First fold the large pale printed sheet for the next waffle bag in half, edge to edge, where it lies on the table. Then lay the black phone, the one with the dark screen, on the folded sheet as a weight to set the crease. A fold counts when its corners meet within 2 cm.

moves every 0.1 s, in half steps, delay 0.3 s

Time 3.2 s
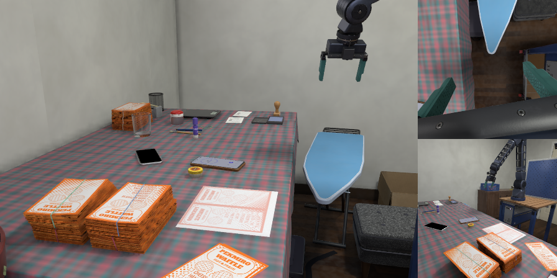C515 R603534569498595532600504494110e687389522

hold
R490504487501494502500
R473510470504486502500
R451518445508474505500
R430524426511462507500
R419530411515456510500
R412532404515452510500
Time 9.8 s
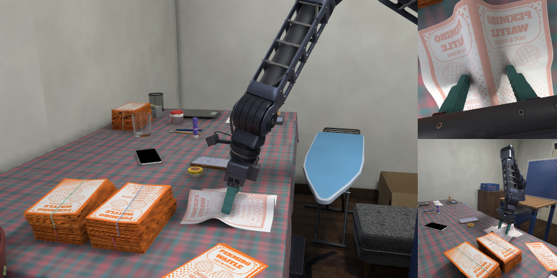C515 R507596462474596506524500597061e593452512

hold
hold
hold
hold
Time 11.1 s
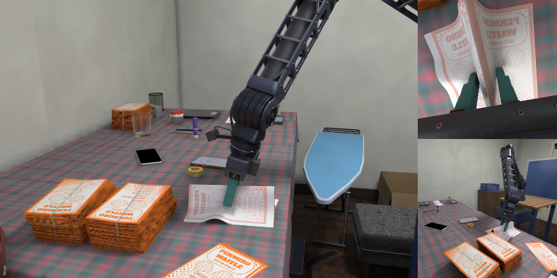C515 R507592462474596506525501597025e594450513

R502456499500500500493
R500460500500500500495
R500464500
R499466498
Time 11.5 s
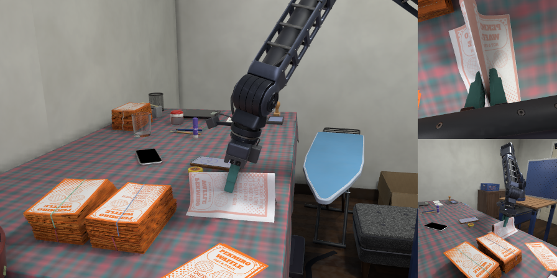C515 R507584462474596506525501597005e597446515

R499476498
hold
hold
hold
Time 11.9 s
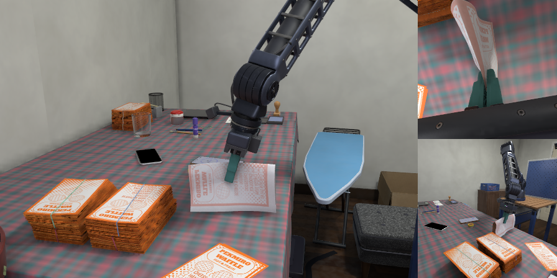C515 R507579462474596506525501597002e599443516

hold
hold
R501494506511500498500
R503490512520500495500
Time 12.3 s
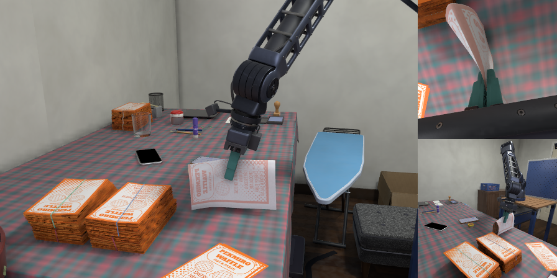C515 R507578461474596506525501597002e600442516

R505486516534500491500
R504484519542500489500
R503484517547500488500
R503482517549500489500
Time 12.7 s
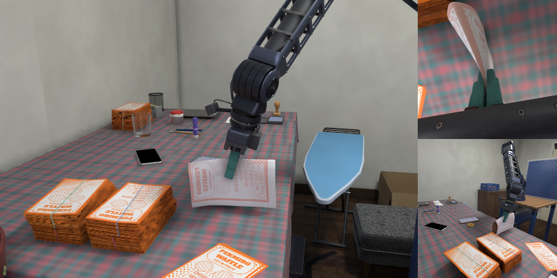C515 R507577462476596512524495597002e600442514

R504486514551500488500
R503490510551500488500
R502494508551500488500
R501500506551500488500
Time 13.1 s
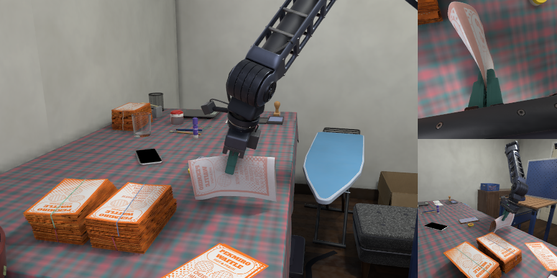C515 R508575465482592535523470592002e599444504

R501504502551500488500e479562422
R501510495549500489500
R499520487547500488500
R497532476540500490500
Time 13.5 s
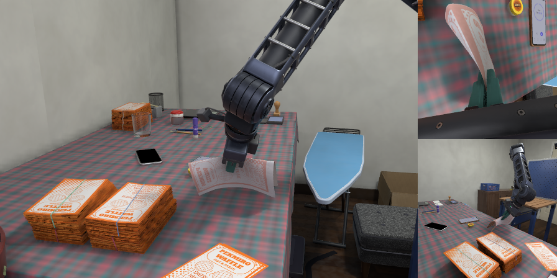C515 R508574467487580559520444580002e597450491

R495546468531500493500
R492556460523500496500
R490560460
R491560461
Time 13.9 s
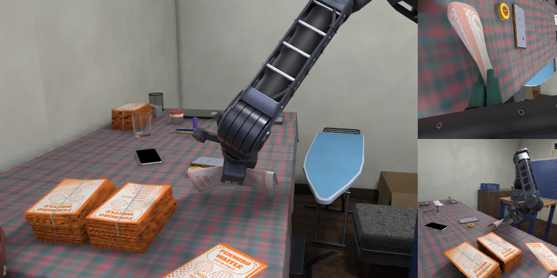C515 R508578464492564576516425564002e593461479

R491554470500500500500
R494548474497500502500
R497534483
hold
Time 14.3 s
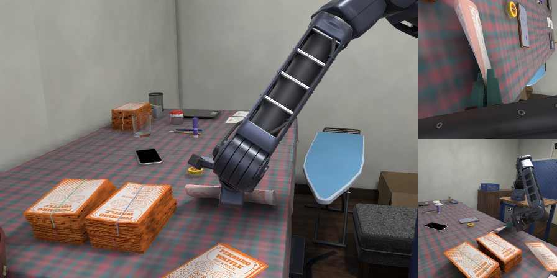C515 R507587458493558581515420559002e590475470

hold
hold
hold
hold
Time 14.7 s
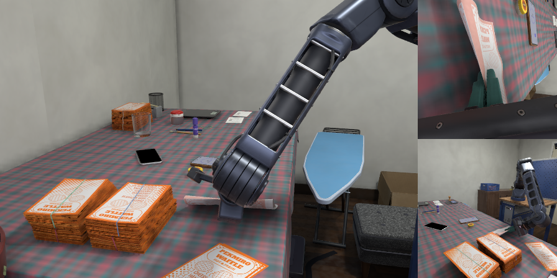C515 R506592455493559580515421560002e589480468

R502484511499500498538
R503472521497500499540
R501470513489500502540
R498482497480500505540
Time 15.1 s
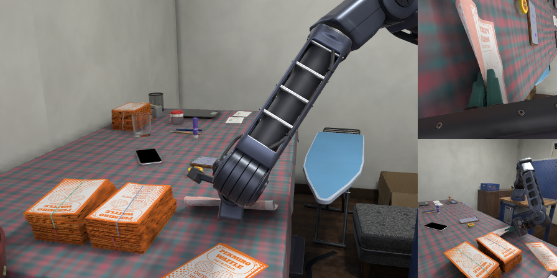C515 R506592455493560580515421560002e589480468

R493496476467500508540
R491502466460500510540
R490504464455500511535
R492504463452500513536
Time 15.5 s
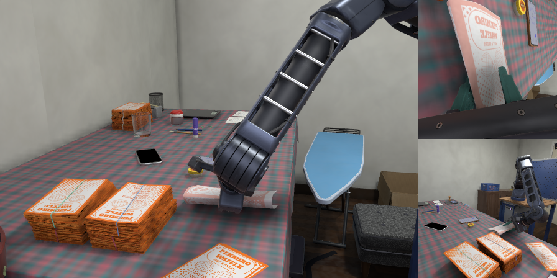C515 R506589457492564576516426565042e590475471

R493502469452500513500
R493504465452502513514
R491478466454508513500e506456564
R493462457462518514504
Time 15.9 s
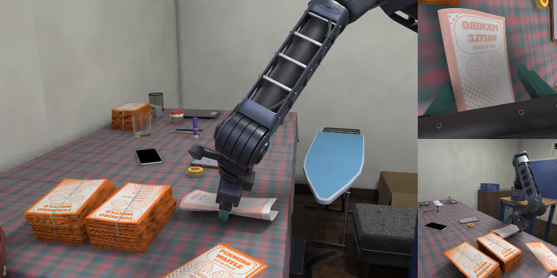C515 R505589451487580559520444580090e590468478

R495444461472530515500
R498446466485538514500
R501458474491544512500
R500470481496546512500
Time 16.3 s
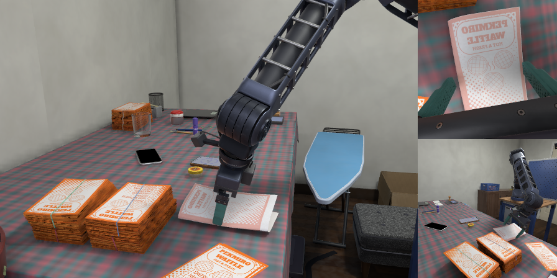C515 R503586446483590539528466590109e591461488

R500482488497548511500
R501492490497548511500
R500498493497548511500
R500500496497550511500
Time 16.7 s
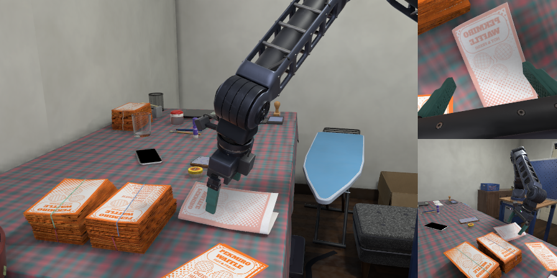C515 R503579442486591538551474582109e593458486

R501502497496550509500
R501504497496548509500
R501506497496548509500
R501508497497548511500
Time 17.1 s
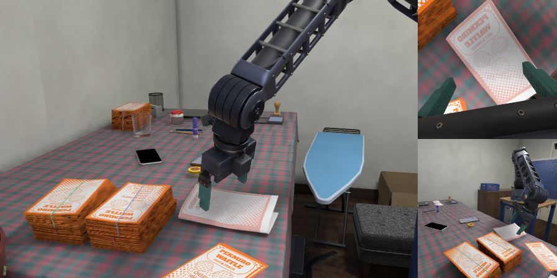C515 R503579441491591539573479565109e593459483

R501508497497548511500
R501510497497548511500
R499508498497548511500
R498508497497548511500
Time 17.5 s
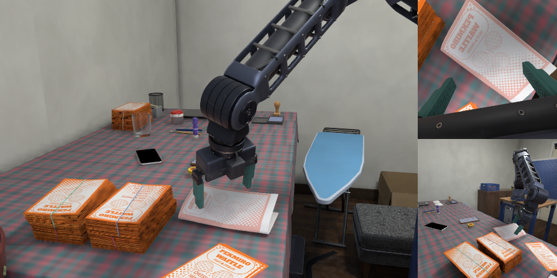C515 R503579440496592539588485544109e593461480

R500508496497548511500
R501510497497548511500
R501508497497548511500
R501508497496546509500
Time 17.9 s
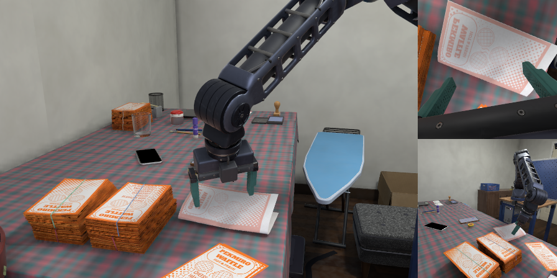C515 R503581440501592538598491519109e592463478

R499508498496542509500
R497508499498538508500
R499506498499530505500
R499504498499522505500
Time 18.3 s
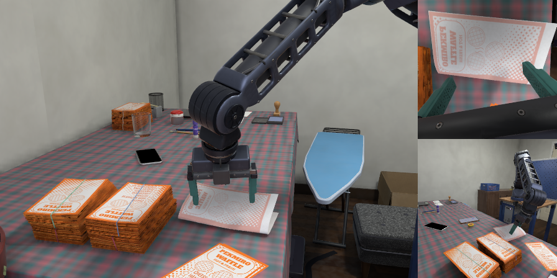C515 R503582439505593536600497493109e592465477

hold
hold
hold
hold
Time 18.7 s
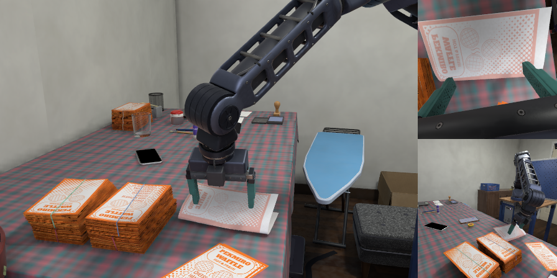C515 R503583439508594534597500477109e591466476

R497514502500508500500
R493528504500514500500
R493542504500518500500
R492544502500516500500
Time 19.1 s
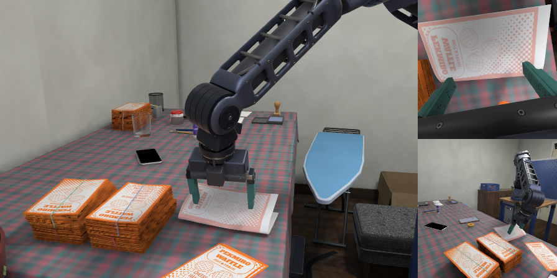C515 R503583439508594534597501476109e591466476

R493542500500512500500
R496538500500508500500
R499536498
R500532500
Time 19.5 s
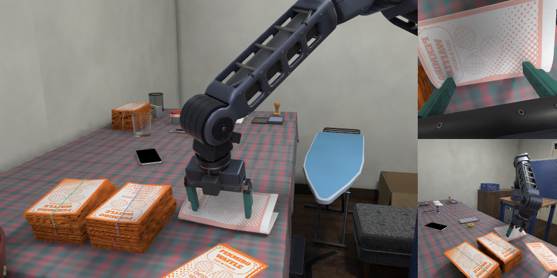C515 R501589440511594533594501467109e589471476

R502522499
hold
hold
R500502500
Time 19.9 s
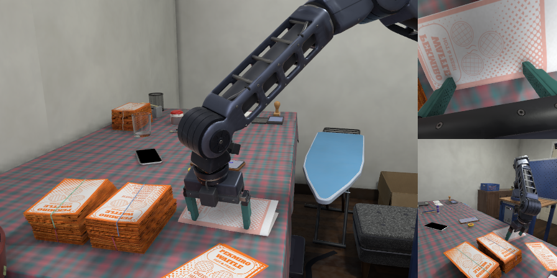C515 R501595440512594533594501465109e588476475

hold
hold
R499472503e502484511
R498440508502498499500
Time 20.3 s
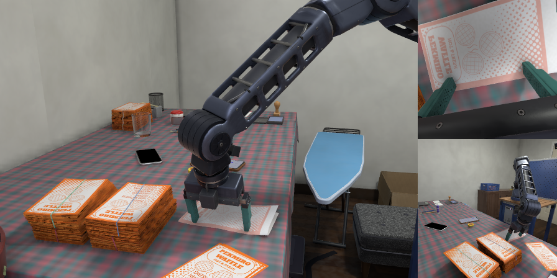C515 R501596440512594532594501465109e588476475

R489406528507494500500
R478388548512488500500
R467386569516484500500
R456394582518480499500
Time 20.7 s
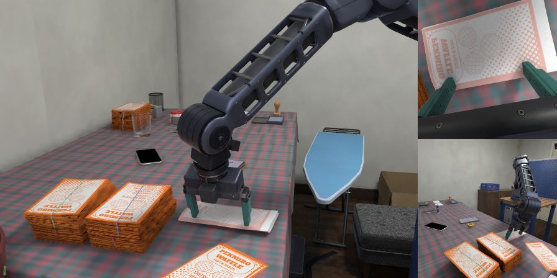C515 R501591440512594533594501465109e588475476

R447414599521480499500
R442434617521478499500
R437458629521478499500
R435476637521480499500
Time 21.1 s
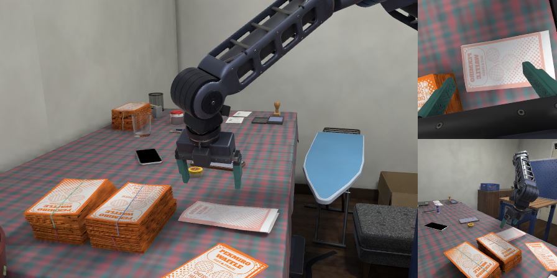C515 R496574451509591541596503474109e591466479

R436488634519480500500
R440496634519480500500
R440498634519480500500
R437498633521480499500
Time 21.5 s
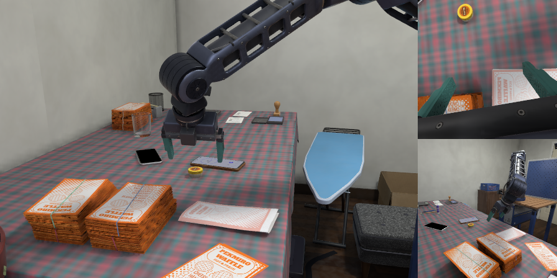C515 R486567471504586552599505486109e590465484

R436494634519480500500
R435494637519480500500
R437496636519480500500
R436500634519480500500
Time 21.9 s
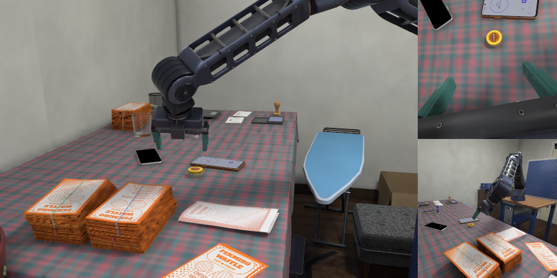C515 R476567492498580560600505497109e587468490

R435502637519482500500
R434508635519482500500
R436516634519482500500
R438522630516482500500
